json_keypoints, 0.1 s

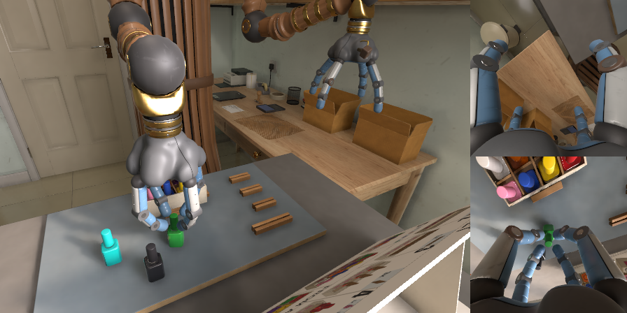R 640 -376 90, 0 0 -100, 98 18 0, 31, tips 0 -25 179, 26 0 178, 0 25 179, -25 0 179. L 599 222 218, 0 -1 -100, 0 -100 1, 195, tips 0 110 179, 110 0 179, 0 -110 179, -110 0 179. Camera 1020 -528 445, -68 54 -49, 61 79 2
{"right": {"points": [640.1, -375.1, 209.9, 614.7, -380.1, 90.0, 664.9, -371.1, 89.8], "thumb": [0.0, -25.2, 178.7], "index": [25.5, -0.5, 178.4], "middle": [0.2, 25.4, 179.1], "ring": [-25.2, -0.1, 178.8]}, "left": {"points": [598.4, 222.4, 337.6, 598.7, 114.0, 218.3, 599.0, 329.4, 217.0], "thumb": [0.0, 109.8, 178.8], "index": [109.8, 0.0, 178.8], "middle": [0.0, -109.8, 178.8], "ring": [-109.8, 0.0, 178.8]}}

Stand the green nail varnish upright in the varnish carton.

{"right": {"points": [639.9, -375.0, 209.4, 614.9, -380.0, 89.5, 664.6, -371.0, 89.4], "thumb": [0.0, -23.7, 178.7], "index": [24.6, -0.5, 178.4], "middle": [0.2, 24.1, 178.7], "ring": [-23.8, -0.2, 178.8]}, "left": {"points": [598.3, 222.6, 337.6, 598.6, 114.2, 218.2, 598.8, 329.6, 217.0]}}
